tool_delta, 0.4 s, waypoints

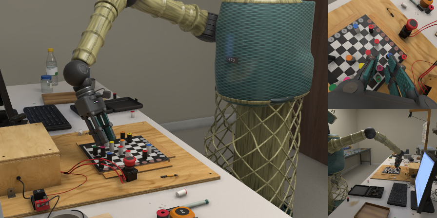R -188 483 1277, 41 87 -28, -56 0 -83, 25. Camera 562, 0 29 96, 100 -1 0

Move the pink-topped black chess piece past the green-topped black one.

R491500515
